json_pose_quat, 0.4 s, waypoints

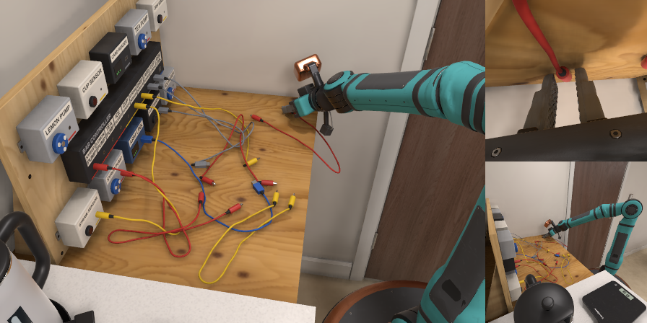R 232 -619 18, 40 -69 -60, 87 50 0, 20. Camera 555 428 738, -13 -75 -65, -98 18 -1
{"arm": {"position": [0.232, -0.619, 0.018], "rotation": [0.388, 0.447, 0.775, -0.224], "gripper": 0.020}}

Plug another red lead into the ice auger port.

{"arm": {"position": [0.232, -0.619, 0.017], "rotation": [0.391, 0.447, 0.773, -0.223], "gripper": 0.001}}
